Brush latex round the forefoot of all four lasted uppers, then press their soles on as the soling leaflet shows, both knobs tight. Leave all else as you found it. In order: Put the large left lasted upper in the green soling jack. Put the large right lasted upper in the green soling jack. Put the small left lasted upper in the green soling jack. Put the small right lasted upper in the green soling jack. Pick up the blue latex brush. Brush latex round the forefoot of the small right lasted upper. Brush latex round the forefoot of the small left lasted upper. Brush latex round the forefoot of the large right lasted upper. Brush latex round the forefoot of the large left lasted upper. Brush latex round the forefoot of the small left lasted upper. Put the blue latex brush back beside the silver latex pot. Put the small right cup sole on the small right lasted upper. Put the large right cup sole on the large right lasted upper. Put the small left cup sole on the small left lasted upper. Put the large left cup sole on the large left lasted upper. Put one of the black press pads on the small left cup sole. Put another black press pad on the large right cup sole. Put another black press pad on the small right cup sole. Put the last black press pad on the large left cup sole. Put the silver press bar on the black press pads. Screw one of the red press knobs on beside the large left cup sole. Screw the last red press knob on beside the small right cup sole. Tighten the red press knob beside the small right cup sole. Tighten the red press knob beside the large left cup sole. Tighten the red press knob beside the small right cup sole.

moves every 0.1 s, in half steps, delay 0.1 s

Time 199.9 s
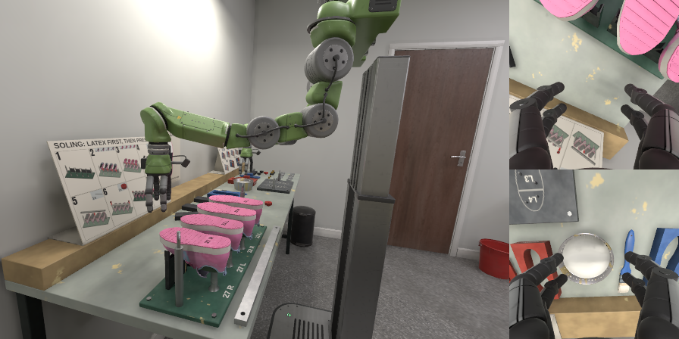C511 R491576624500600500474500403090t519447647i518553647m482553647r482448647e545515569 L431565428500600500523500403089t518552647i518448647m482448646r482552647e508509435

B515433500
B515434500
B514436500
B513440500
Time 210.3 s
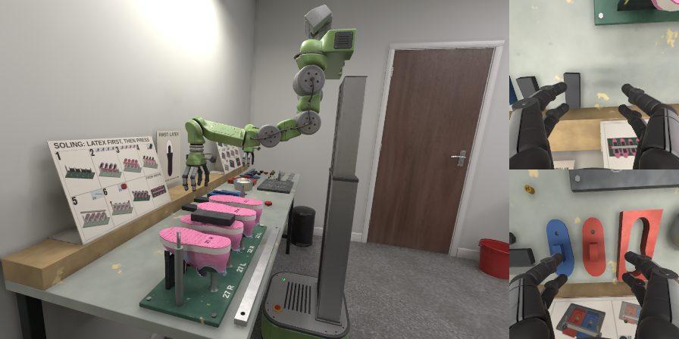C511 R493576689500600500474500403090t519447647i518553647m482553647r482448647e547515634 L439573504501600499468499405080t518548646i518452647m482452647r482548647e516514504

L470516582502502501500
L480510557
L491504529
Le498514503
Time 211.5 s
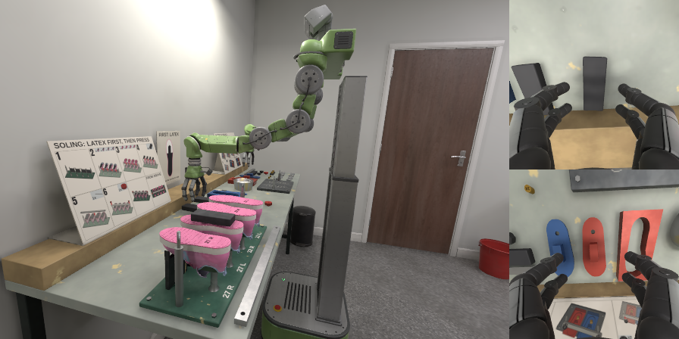C511 R493576689500600500474500403090t519447647i518553647m482553647r482448647e547515634 L434594517501600500467500405068t518542646i518457647m482458647r482542647e509518509

L503562499t500495500i500505500m500505500r500495500
L503544499t500495500i500505500m500505500r500495500
L503524499501500503500t500495500i500505500m500505500r500495500
Lt500495500i500505500m500505500r500495500
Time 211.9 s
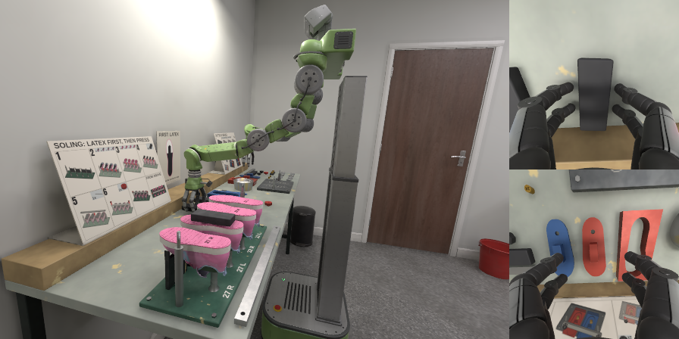C511 R493576689500600500474500403090t519447647i518553647m482553647r482448647e547515634 L434605517501600500467500406057t518536646i518463647m482464647r482536647e507519509

Lt500495500i500505500m500505500r500495500
Lt500495500i500505500m500505500r500495500
L501498498t500495500i500505500m500505500r500495500
Lt500495500i500505500m500505500r500495500
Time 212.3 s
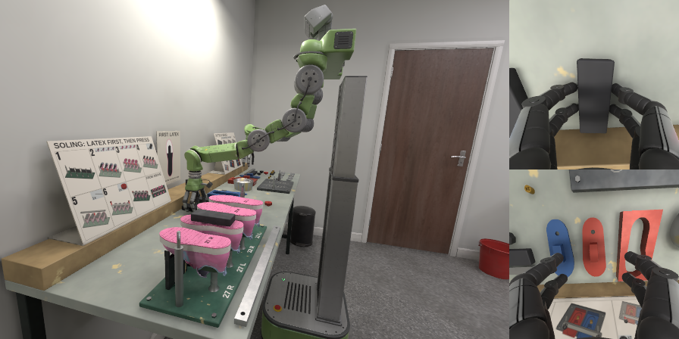C511 R493576689500600500474500403090t519447647i518553647m482553647r482448647e547515634 L434605517500600500467500406045t518530647i518469647m482469647r482531647e508519509

Lt500501500i500506500m500505500r500495500
Lt500499499i500502499m500502499r500498499
Lt500493498i500509497m500510497r500491497
Lt500486497i500516495m500517495r500483495
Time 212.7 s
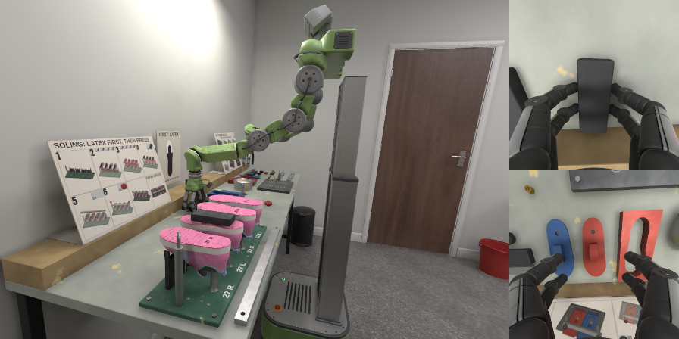C511 R493576689500600500474500403090t519447647i518553647m482553647r482448647e547515634 L434605517500600500467500406043t518529646i518471647m482471647r482529647e508519509

Lt500484496i500520494m500521494r500479494
Lr500479494
Lt500486496i500520494
hold
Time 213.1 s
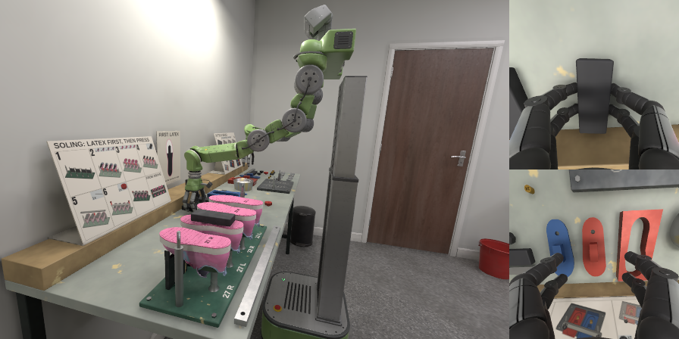C511 R493576689500600500474500403090t519447647i518553647m482553647r482448647e547515634 L434605517500600500467500406040t518528646i518471646m482471646r482528646e508519509

L503492499
L503466499
L502436497
L508404486e520494493
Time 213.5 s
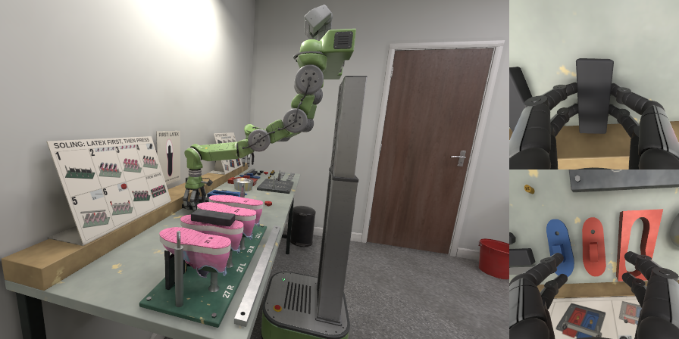C511 R493576689500600500474500403090t519447647i518553647m482553647r482448647e547515634 L434599517500600500467500406040t518528646i518471646m482471646r482528646e510519509

L519390470
L535396442
L548414414
L556426399499498497500
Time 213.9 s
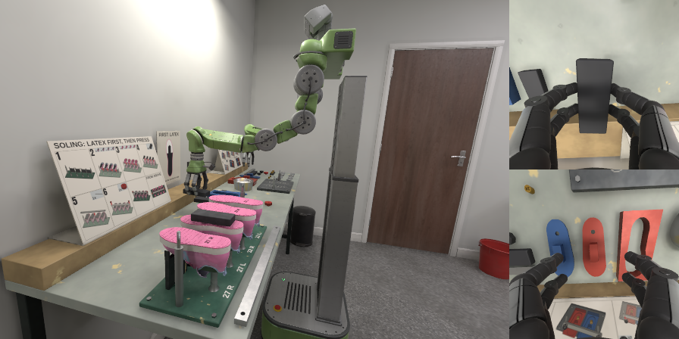C511 R493576689500600500474500403090t519447647i518553647m482553647r482448647e547515634 L440578507499600500467500406040t518528646i518471646m482471646r482528646e518518505

L559432393
L562438393499498497500
L563448391
L565470387499498497500
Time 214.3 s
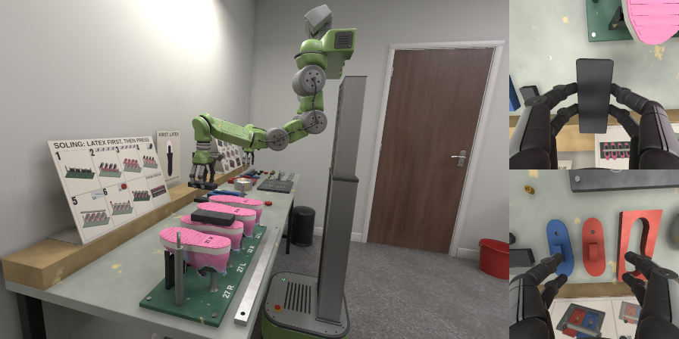C511 R493576689500600500474500403090t519447647i518553647m482553647r482448647e547515634 L452566485499600500469500405040t518528646i518471646m482471646r482528646e528516499

L566488381
L568498378498498499500
L570500379498498499500
L572500380498496499500
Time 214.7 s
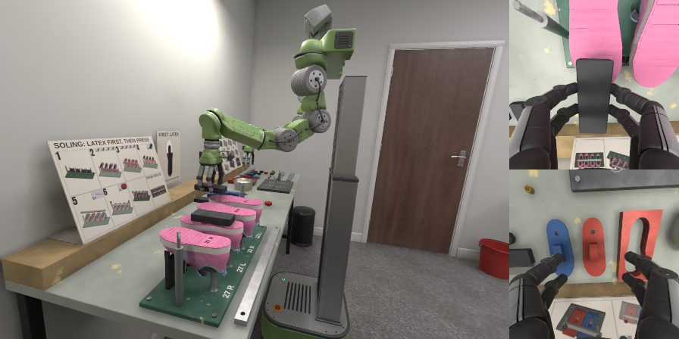C511 R493576689500600500474500403090t519447647i518553647m482553647r482448647e547515634 L466565461499600500470500405040t518528646i518471646m482471646r482528646e534517494

L569500380
L564500389
L556500403498498499500
L542506429
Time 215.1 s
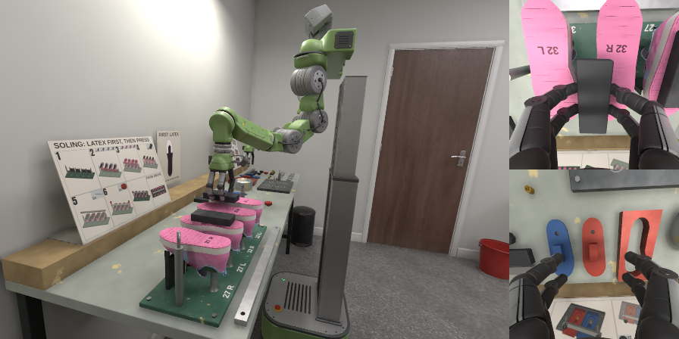C511 R493576689500600500474500404090t519447647i518553647m482553647r482448647e547515634 L478565439499600501471500404040t518528646i518471646m482471646r482528646e536518488

L527514456
L514512478
hold
hold
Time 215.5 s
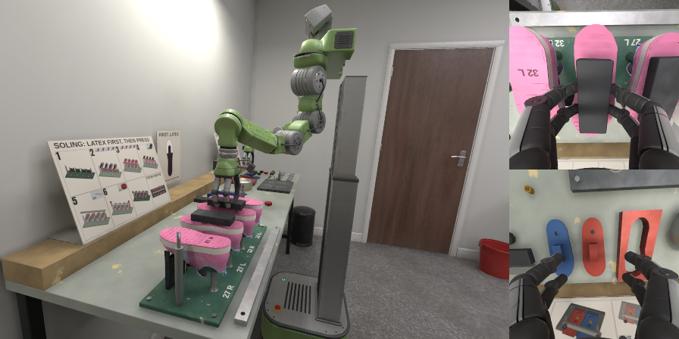C511 R493576689500600500474500403090t519447647i518553647m482553647r482448647e547515634 L481567433500600500472500404040t518528646i518471646m482471646r482528646e536519485

hold
hold
L502508501
L501518503
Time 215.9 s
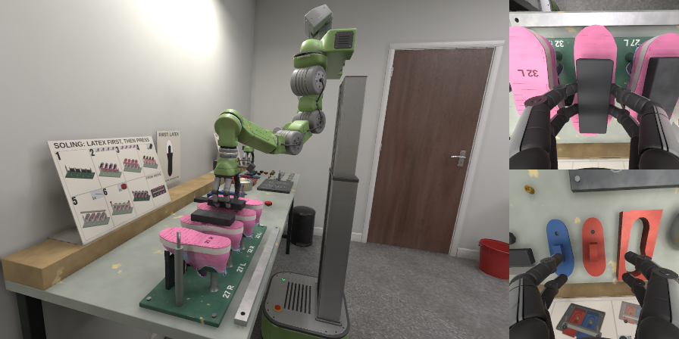C511 R493576689500600500474500403090t519447647i518553647m482553647r482448647e547515634 L482568433500600500472500404040t518528646i518471646m482471646r482528646e537519486

L502514501
L502504501500500500500
hold
hold
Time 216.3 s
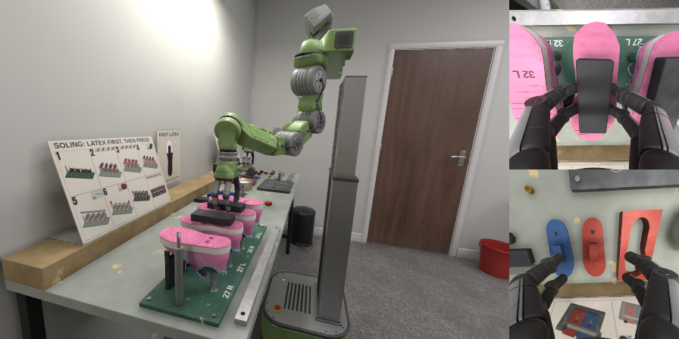C511 R493576689500600500474500403090t519447647i518553647m482553647r482448647e547515634 L481570434500600500472500404040t518528646i518471646m482471646r482528646e537520486

R485498503t500497500i500503500m500503500r500496500 L503500499t500489497i500515496m500516496r500485496
R468496508500498500500t500491500i500508500m500509500r500490500 L503502499t500496499i500505499m500505499r500495499
R474496506t500487500i500514500m500514500r500485500 Lt500501500i500499500m500499500r500501500
Rt500486500i500517499m500517499r500483499 Lt500501500i500499500m500499500r500501500
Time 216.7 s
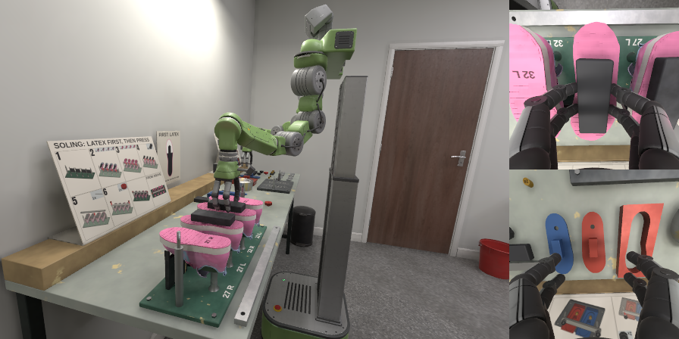C511 R488576690501600500475500403106t519439647i518561647m482561647r482439647e543513636 L481570434500600500472500404042t518529646i518470646m482470646r482529646e537520486

Rt500487500i500513500m500513500r500487500 Lt500502500i500498500m500499500r500502500
Ri500507500r500493500 L503496499t500502500i500498500m500498500r500502500
Rt500496499i500502500m500502500r500498500 L502472501t500506500i500494500m500494500r500506500
L494446506t500511500i500489500m500489500r500511500
